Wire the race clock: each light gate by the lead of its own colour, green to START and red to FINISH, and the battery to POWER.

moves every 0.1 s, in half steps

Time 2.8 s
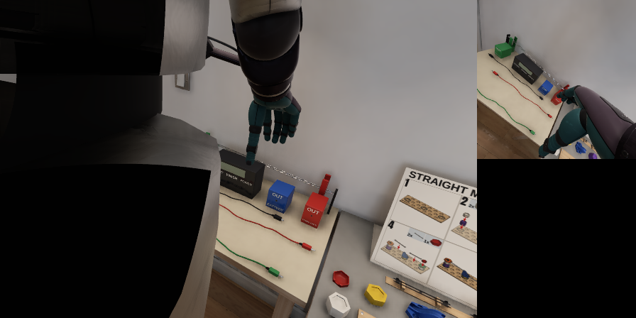C529 R517552353500600500542500591096t515488623i521606624m504606625r487607622l472604602e490443262

R501498498
B502502500
B507509500
B515518500
B522527500
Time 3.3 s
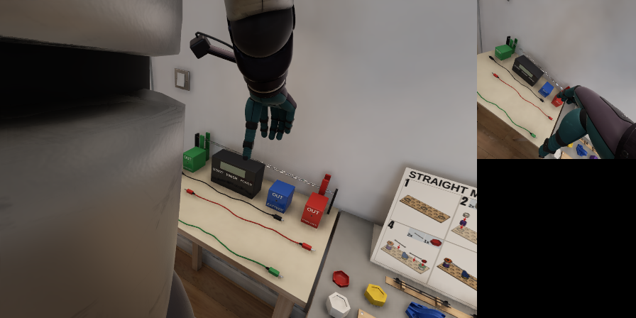C529 R515551358500600500542500591096t515488623i521606624m504606625r487607622l472604602e488443266

B528534500
B533541499
B538546499
B540549500
B541550500
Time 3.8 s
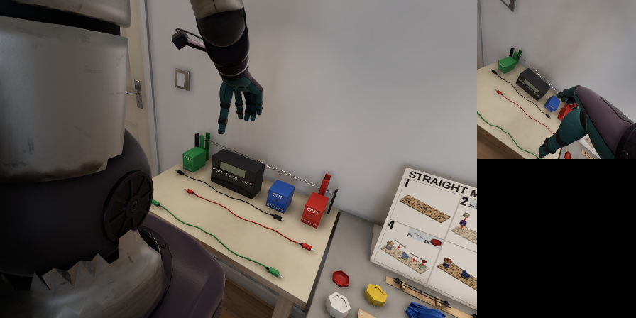C529 R501552386500600500542500591096t515488623i521606624m504606625r487607622l472604602e476443293

R500500498 B542550499
B541549499
B538546500
B534542500
B529536500
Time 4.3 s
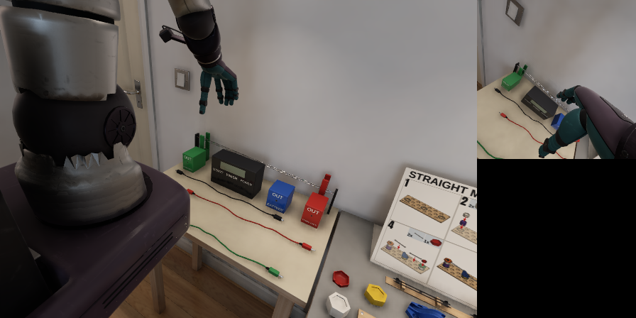C529 R487552416500600499542501591096t515488623i521606624m504606625r487607622l472604602e461443323

B523528500
B516520500
B509512500
hold
hold
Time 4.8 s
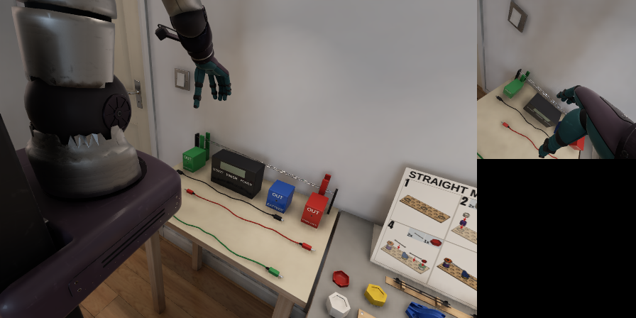C529 R483552424500600500542500591096t515488623i521606624m504606625r487607622l472604602e455442333

hold
hold
hold
hold
Ri501500500r500495501
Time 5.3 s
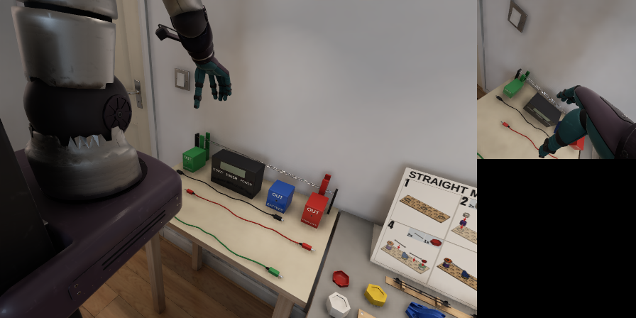C529 R483552424500600499542500591096t515488623i521606624m504606625r487607622l472604602e456443334

Rm501500500r500472499l501485506
Ri502500500m502500500r501440477l505454502
Rr502441452l507437478
Rr505465447l506452454
Rr503492467l504481457
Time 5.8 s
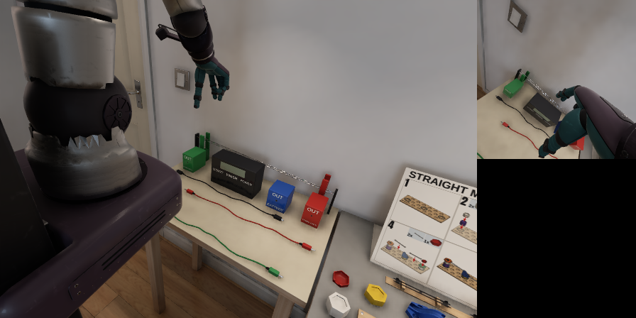C529 R483552424500600500542500591096t515488623i523606624m506606625r490540573l478537574e456443334

Rr500499491
Rr500500498l501500495
R507506494501506504500t500509501i501488501m500491500r499500498l501500498
R520524491505518513500t500512501i501485501m500488500
R536544487510532524500t500513501i500487500m500488500l500501498
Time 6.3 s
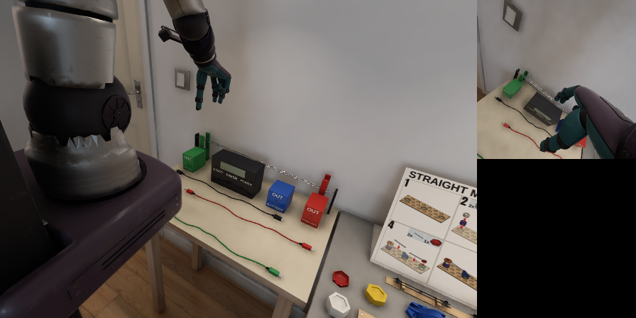C529 R484554424495600501547501588082t515497624i524593625m506597625r490540567l479539560e456443335

R552562485515548533500t500512500i500489500m500488500
R562572483517560535500t500513500i500488500m500488500
R569576479518566532500t500513500i500487500m500488500
R569574479519570526500t500512500i500488500m500488500
R568572477518572522500t500511500i500488500m501488500
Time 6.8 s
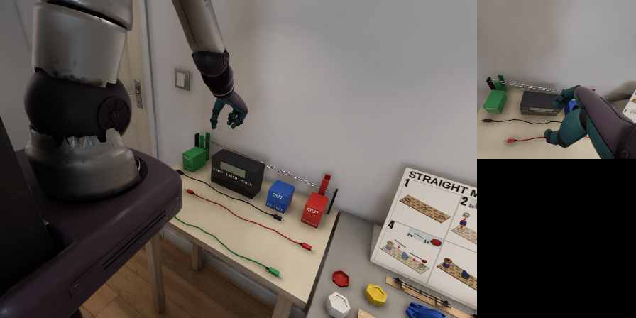C529 R497570421477595522582507557046t515516624i524575625m506579625r490540566l479539560e463446348

R562572474515574517500t500509500i500495500m501488500
R557572471514576513500t500509500i500495500m500495500
R550570469511578510500t500503500m500495500
R546568470508578506500t500503500
R543564473503578505500t500502499i500498499m500496499
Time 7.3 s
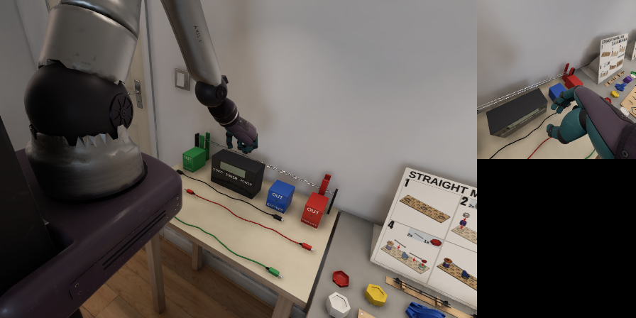C529 R510586416487590542599513503029t515524624i524568625m507568625r490540566l479539560e460456370

R541560475501578504500t500502500i500499500m500499500
R538558478499578504500t500501500
R534554481497578505500
R530548486497578505500e316680596
R527540491497576505500e333700573
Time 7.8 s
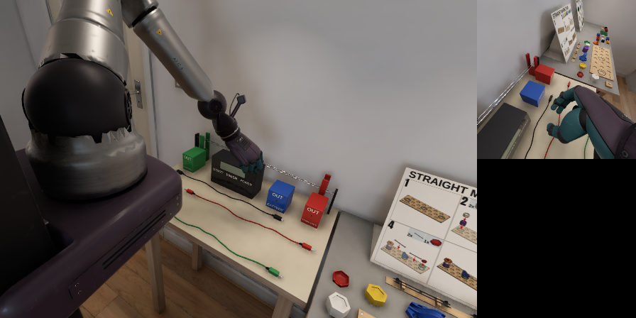C529 R519599411509590542582517446027t515526624i524567625m506568625r490540566l479539560e433481394

R526538489495576505500e387692553
R528538487494578508500
R528538487492578510500
R528538487491578513500
R528536487491576515500
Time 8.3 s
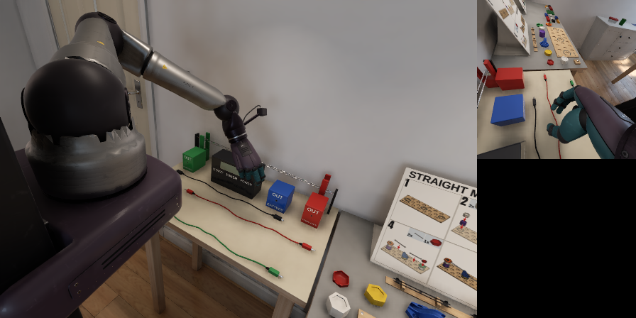C529 R525608409524593527536517408027t515526624i524567625m506568625r490540566l479539560e421515404

R530534488492576516500
R531534490491576521500
R535536493491574523500
R542540494491574523500e646542521
R550548496489572523500e657552510
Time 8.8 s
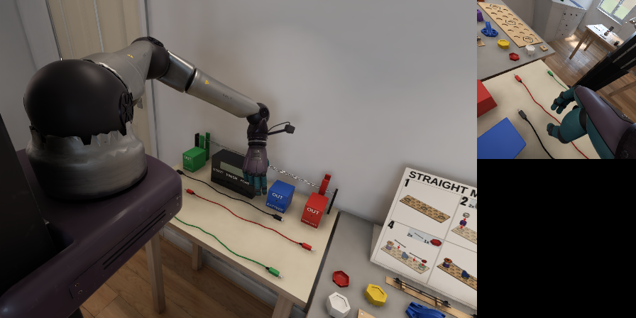C529 R533616407519598506477511403027t515526624i524567625m506568625r490540566l479539560e446525411

R554552495489564523500
R549554496490548519500
R536548495493532514500
R521534495496518509500
R509520496
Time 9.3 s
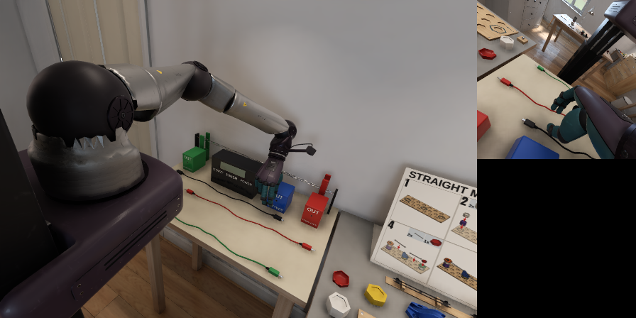C529 R541627406508600495449500414027t515526624i524567625m506568625r490540566l479539560e473536408

hold
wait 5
R501498496
hold
hold
hold
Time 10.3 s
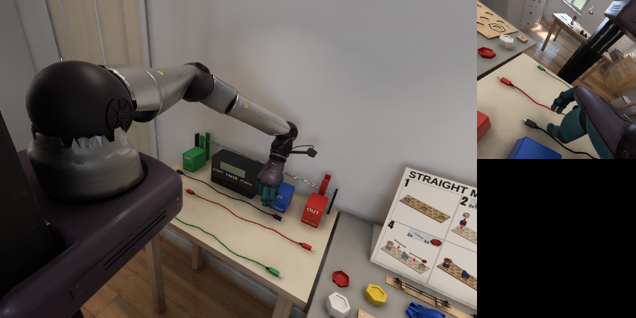C529 R541627406507600495448500414027t515526624i524567625m506568625r490540566l479539560e475537408

R510508489t500496500i500504500m500504500
R518520481500498500500t500486500i500514500m500514500
R525532475
R525540475501496498500
R518546483
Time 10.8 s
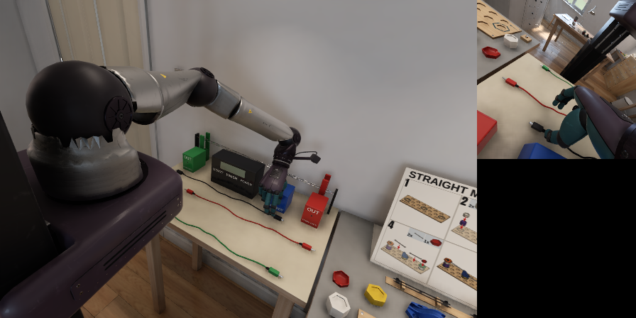C529 R545632402508600496450500414053t515513624i524581626m507581625r490540566l479539560e478540407

R512548489i500501500
R505542497500498500500
R500534498e508530492
R498520499e503522495
hold
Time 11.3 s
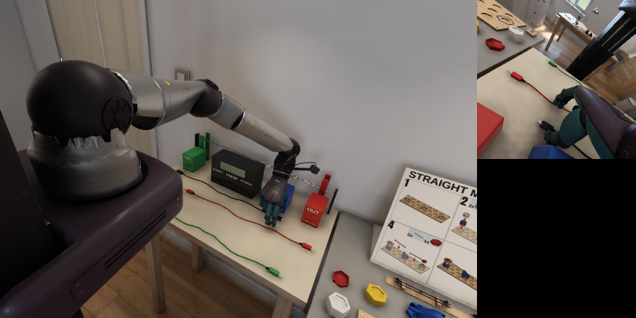C529 R546641401508600496451500413055t515512624i524581626m507582625r490540566l479539560e481546405

hold
Rt500507500i500494500m500494500
Rt500513500i500488500m500488500
Ri500488500m500488500
Rt500511500i500489500m500489500
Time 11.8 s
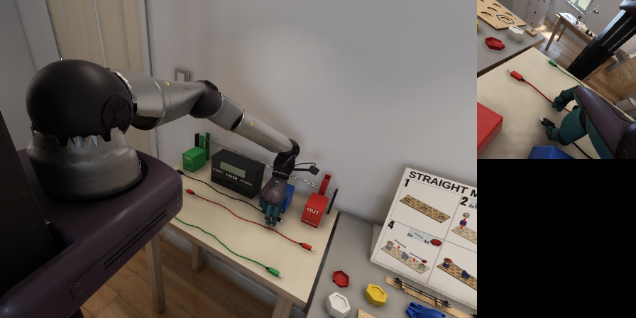C529 R546641401508600496451500413035t515522624i524571626m507572626r490540566l479539560e481547405

Rt500503500i500494500m500494500
Rt500503500
Ri500498499m500498499
Rt500506499i499497499m500496499r500501498l500500499
R502498500t500502500i500499500m500499500r500501500l500499500
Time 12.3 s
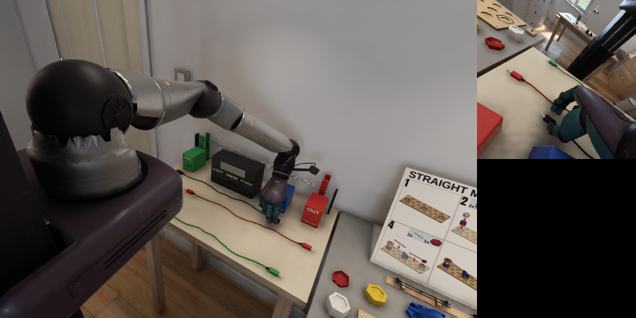C529 R546641401508600496451500413020t515529624i523564625m507564625r490540565l479539559e481547405

R503498503i500501500m500501500
R506498507r500500501l500500501
R504498507i500501500m500501500
hold
hold
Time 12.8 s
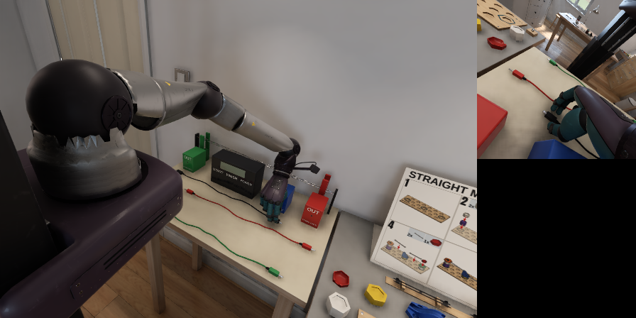C529 R547641403508600496451500413022t515528624i524565625m507565625r490540566l478539560e482547404

hold
R500500498
R500506498
R500512498
R500514498
R500512498t500505500i500496500m500495500
hold
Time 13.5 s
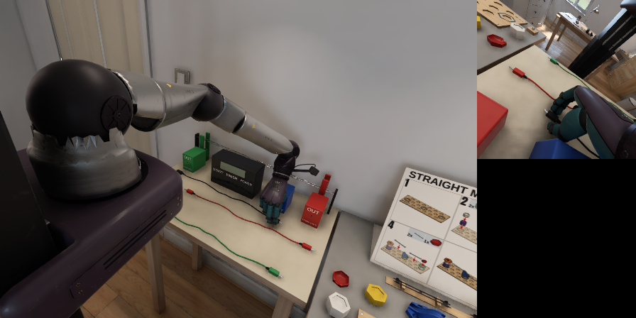C529 R547643403508600495451500413020t515529624i524564625m507565625r490540566l478539560e483548404

Rt500505500i500496500
Rt500505500i500496500m500496501
R500502500t500504500i500496500m500496501
R500500500t500505500i500495500m500496501
Rt500500499i500501500m500498500
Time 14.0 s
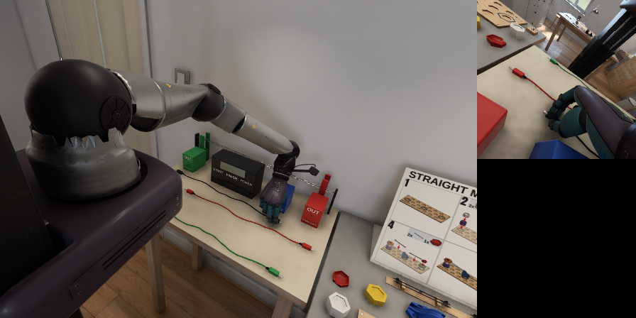C529 R547643403508600495451500413010t515534625i524559626m507559626r490540566l478539560e483548404

R500502500t501511496i499496498m499496498r500500499l501500499
Rt502520493i498492497m499492496r500500497l501500497
Rt503526489i498487495m499489494
Rt503524490r500500497l501500497
Rr500500497l501501497
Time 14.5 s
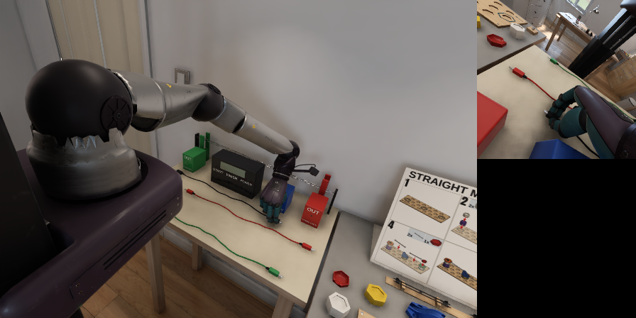C529 R547643403508600496451500413007t515537624i524559625m506558625r490540563l479539557e483548404

R500498498m499489495
R495482489r500500497l500500498
R489464480500494500500r500500497l500500498
R488460478500472500500
R488468484500448500500r500501497l500501498
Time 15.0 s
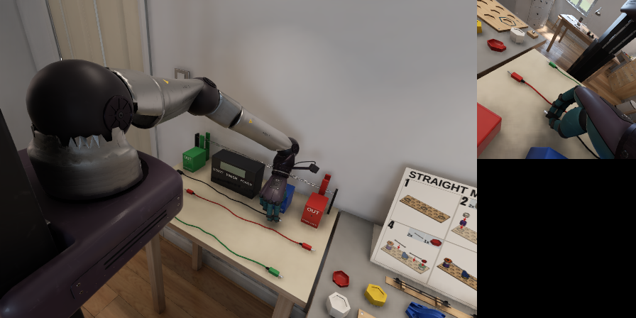C529 R546639400508600496456500410007t515537624i524559625m506559625r490540559l479540553e478544406

R489476488500432500500
R491478490500428500500e405486517
R491480490500426500500r500501499l500501499
R492482492500426498500
R488484493500426498500
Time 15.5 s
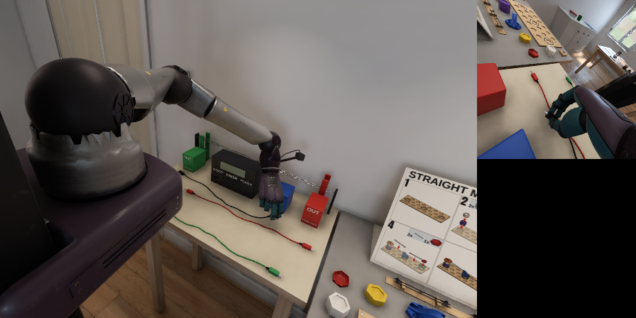C529 R543634399509600502509501400006t515537624i525559625m506558625r490542557l478541552e458540410

R486486493500426498500r499501499
R484488494498426500500
R483492498498426500500
R484498504498426500500
R488500509500426498500i497486495
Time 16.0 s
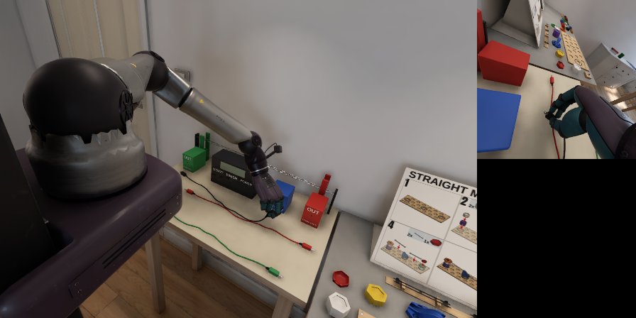C529 R540632399506600506562501421005t514538623i525559625m506557624r489542556l478542551e444532411

R495502514500428498500
R503502520500432498500t503520492
R514504530500452500500t502516494m499487493
R520504538
R518502532
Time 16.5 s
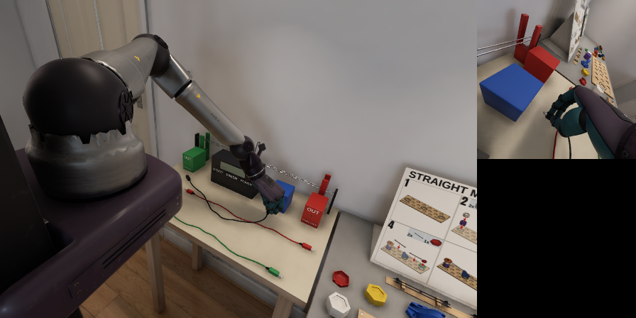C529 R541633404504600507589500455000t514542622i524556625m505558625r489542556l478542551e447523411

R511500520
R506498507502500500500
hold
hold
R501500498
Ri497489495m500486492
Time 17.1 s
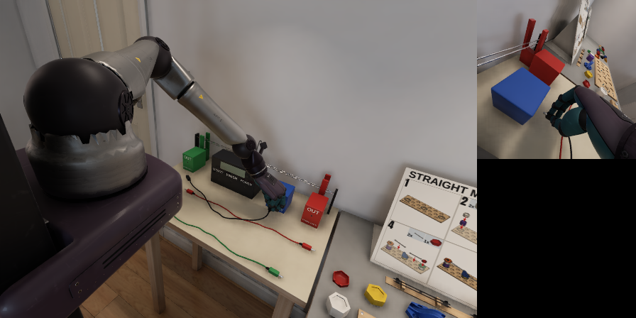C529 R542633407504600508589500455000t514542623i524556625m505558625r489542556l478542551e447524411

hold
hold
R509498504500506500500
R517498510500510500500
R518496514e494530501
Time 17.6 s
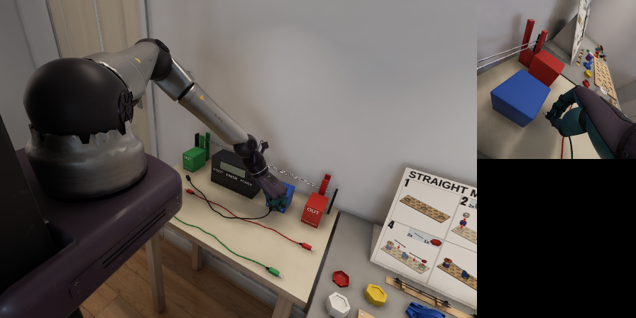C529 R544633408504600508588500453000t515543622i522552623m506558625r489542556l478542551e447526411

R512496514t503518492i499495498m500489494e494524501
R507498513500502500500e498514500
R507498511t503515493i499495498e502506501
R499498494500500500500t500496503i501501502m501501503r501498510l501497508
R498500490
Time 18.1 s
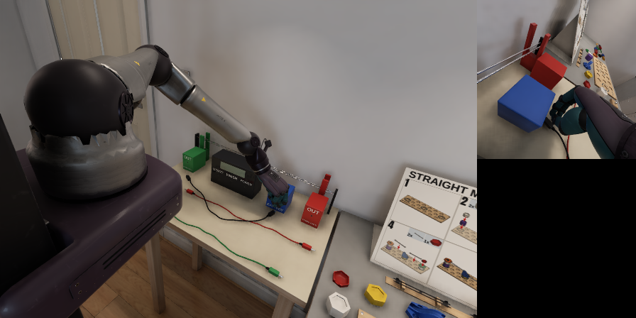C529 R545633411504600507587500451000t515546622i523553624m506553623r490542558l478541553e447529411

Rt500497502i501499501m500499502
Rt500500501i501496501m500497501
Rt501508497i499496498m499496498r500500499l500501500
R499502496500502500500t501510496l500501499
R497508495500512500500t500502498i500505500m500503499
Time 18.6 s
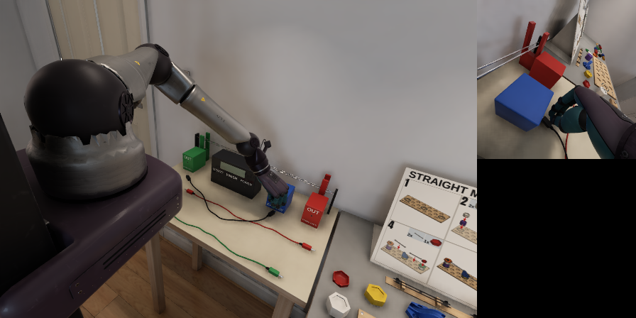C529 R545633410504600507587500451000t515544624i523552625m506551625r490540565l479539559e447529411

R494516491500522500500t500488500i500511500m501511500r500500501l500500501
R494522491500530500500t500481502i501512501m501515501
R496528491500534500500t500483502i500511500m500513501
R498528492502536500500t500490501
R499532494502532500500
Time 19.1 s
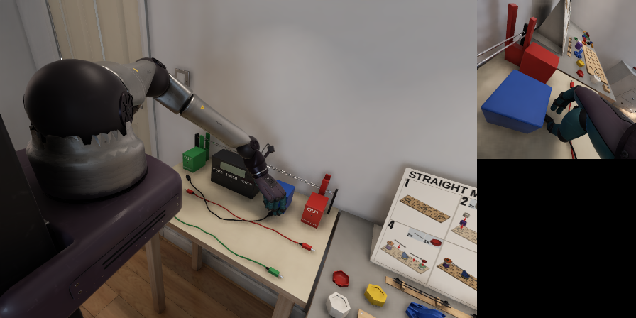C529 R544638408506600506574500433025t515527625i524567626m506567625r490540566l479539560e445538410

R499532496500522500500
R501530498t500508500i500495500m500495500
R501518498t500507500
Rt500507500i500494500m500495500
Rt500506500i500494500m500495500
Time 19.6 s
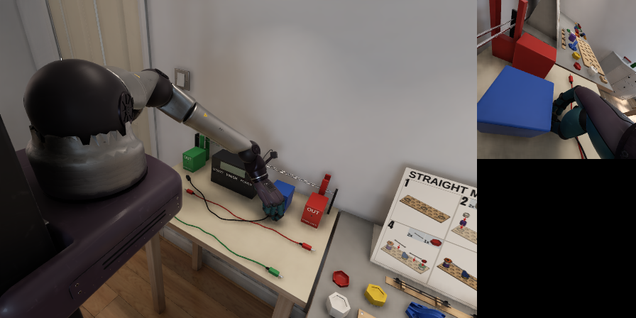C529 R544643408507600505567499426015t515533625i524563626m506564625r490540566l479539560e447544410

Rt500505500i500494500
R498502500t500506500i500494500m500495501
Rt500501499i500499499m500495500
Rt500504499i499496499m500499500
Rt501515495i498493498m500496498r500500498l500500498
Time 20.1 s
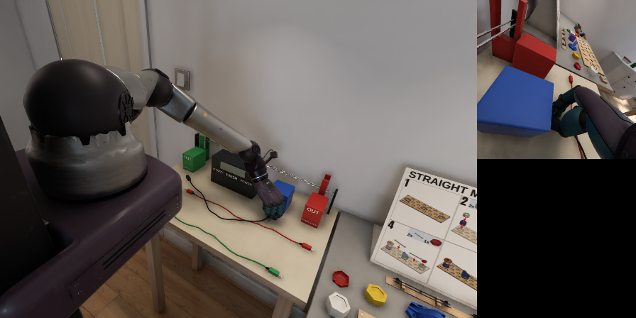C529 R544643408507600505567499426010t515534625i524559626m506559625r490540566l479539560e447543410

Rt502524491i498488496m499493496r500500497
Ri498489496m499492496r500500498l501500498
Rt501507498i499496499m500497499r500500501l500500501
R500500498t501497501i500501500m500501501r500500502
R500498500t501495501i500503500m501503501
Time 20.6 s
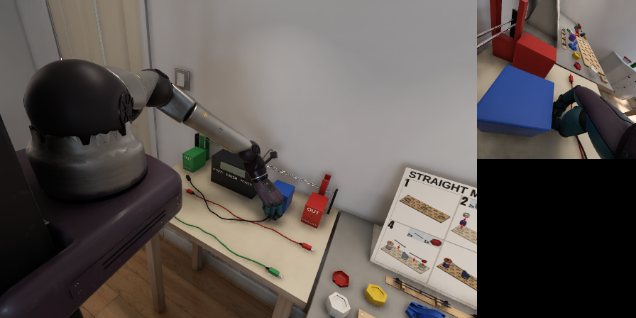C529 R544643408507600506567500426009t515536625i524559626m506560625r491540565l478539559e447543410

R505500503t500493500i500505499m500505500l500500501
Rt500491499i500508499m500508500
R504502501t500503499i500496499m500497500
Rt500507499i500495500m500496500
Rt500507500i500495500m500496501
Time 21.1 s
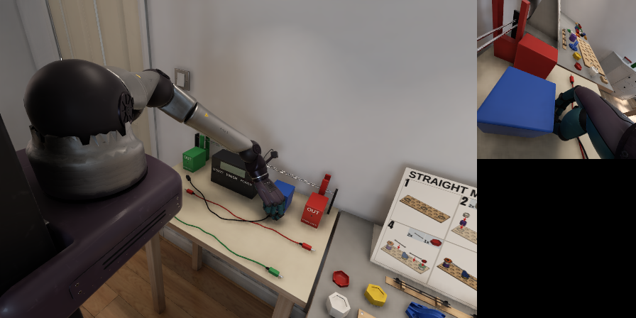C529 R545643409507600506567500426013t515533624i524560625m506561625r491540565l478539560e448544410

Rt500505500i500495500m500496500
Rt500499500i499500500m500496500
Rt500503499i499498500m500499500
Rt501514496i498494498m500496498r500500499l501500498
Rt502523491i498490496m500493496r500500497
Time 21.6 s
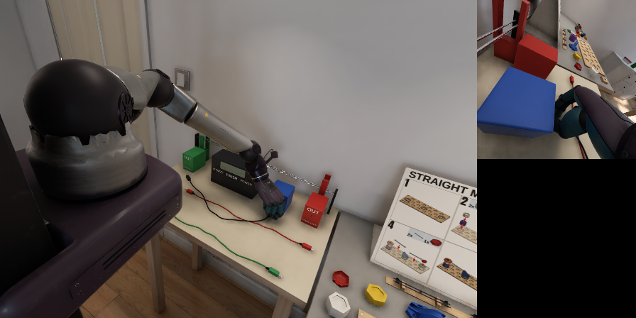C529 R545643409507600505567500426009t515535625i523559626m506559625r491540565l479539559e448544410

Rt503525489i498488495m499490495l501500497
Rt503525490i498487495m499489495r500500497
R500498498t503523490m499488495r499500497l501500497
R496486491500494502500
R490470484500486502500r500500497l500500498
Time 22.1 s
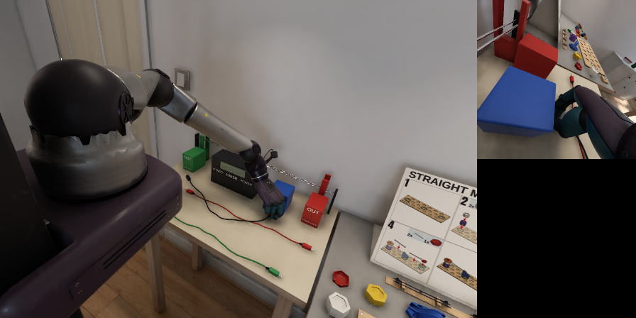C529 R544643409506600506568500427007t515537624i524559625m506559625r490540561l479539555e448543410

R486458477500470500500r500501497l500500498
R483454475500458500500
R490460484500460498500r500501498l500501498
R498470499500470500500
R504484507500484500500
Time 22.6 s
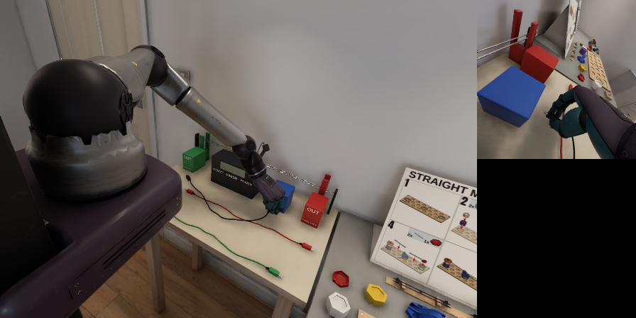C529 R542634405505600507584500446007t515537624i524559625m506559625r490541557l479540552e445529411

R506492507r499501499l500501499
R505498503
hold
Rr500501499l500501499
hold
hold
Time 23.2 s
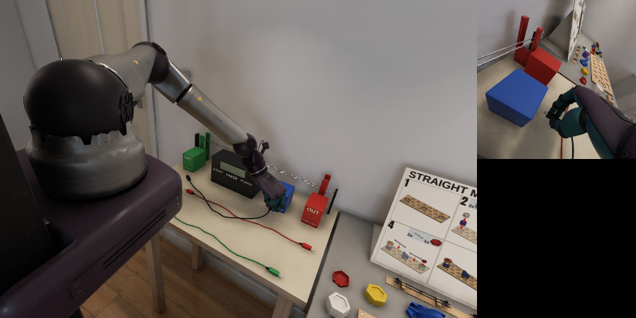C529 R542633407504600507586500449007t515537624i524559625m506559625r490543556l478542551e445528411

R506500509502506500500
R513502519502510500500
R514502523500510500500
R513498517
R509498512500502500500
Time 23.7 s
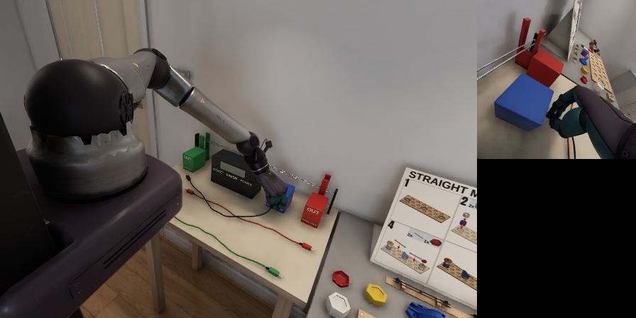C529 R544634411505600507583500444007t515537624i524559625m506559625r490543556l478542551e446531411

R509498510502500500500
R507498511
R507498511
R508498515502500500500
R508498516
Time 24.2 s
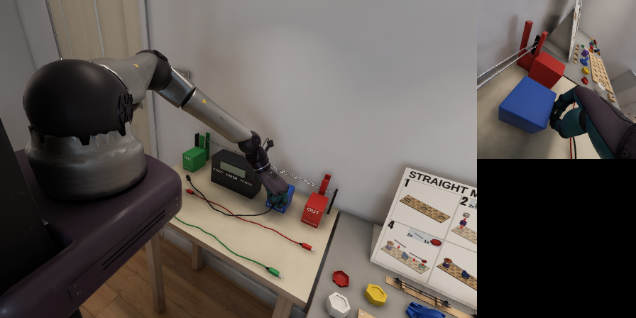C529 R546634412505600507583500444006t513537624i523558625m506559625r490543556l478542551e447532411

R509498518
R509498520503498497500
R507498519
R503498514t507523491
R501498506
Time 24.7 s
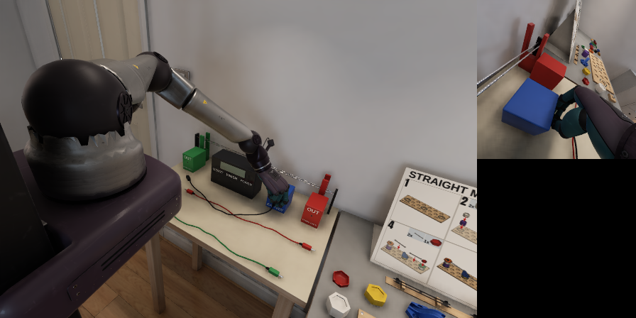C529 R547634413506600508582500443006t512537624i523558625m506559625r490543556l478542551e447533411

R498498500
R495500495
R494500491
hold
hold
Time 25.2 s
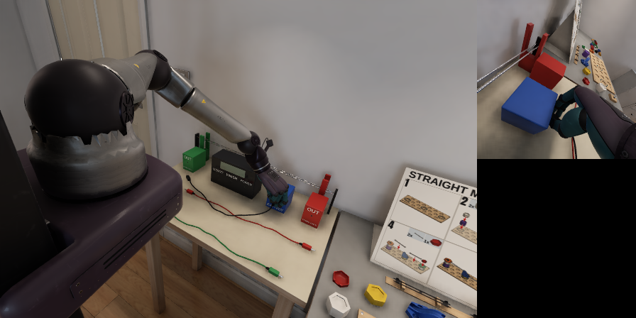C529 R546634413506599509583500444007t515537624i524558626m506559625r490543556l478542551e446532411

hold
Rt502512496i499493497m499494497
R499498496t499500500i500499500m500499500
R499498494t500498500i500502500m500502500
R498494492t500496500i500504500m500504500
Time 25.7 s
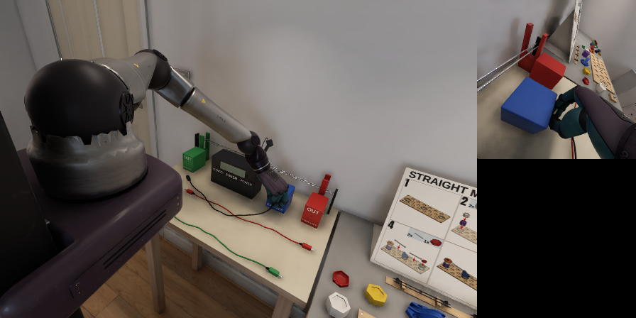C529 R546633413506599509583500444011t515534624i524560626m506561625r490543556l478542551e446532411

R492476485t500491500i500509500m500510500r500499502l500499501
R482456484500498500500t500490500i500508500r500497503l501497503
R458442488500492500500t500494500m500504500r500498506l500499504
R430440499500482502500i500501500r500499504l501499503
R405454518500468502500r500500503l501499505
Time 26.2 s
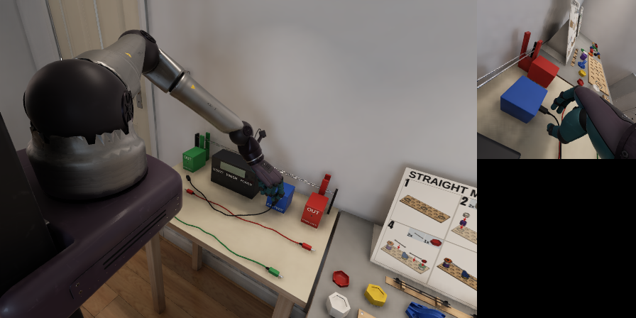C529 R537623411505599509587500450027t515526624i524568626m506568625r490540561l478540555e440522410

R393472533498458500500r500500502
R386490547498454500500r500500502l500500504
R384498556498452500500r500500502l500500502
R383500558500452500500r500500502
R382500556500452500500r500500502
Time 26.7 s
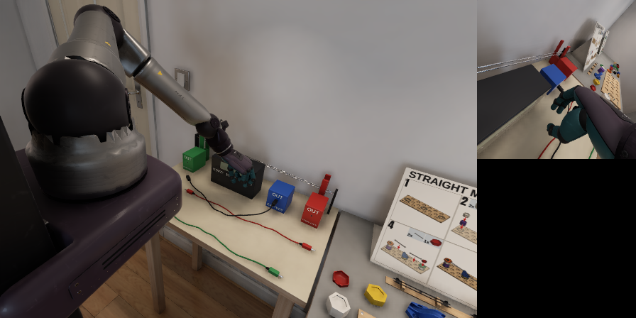C529 R511621423502600509599500484027t515526624i524568626m506568625r490540564l479539559e421511403

R384502554500452500500r500500502
R385506551500450502500
R387506553500450502500
R388504555500452500500
R387502557500452500500
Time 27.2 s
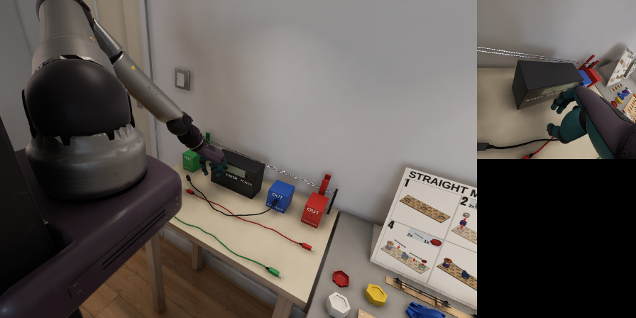C529 R485622436498600509598500522027t515526624i524568626m506568625r490540566l479539559e409506396

R390504554500454500500
R402514551500460500500
R417526546500470500500
R439538538500480502500
R462544528
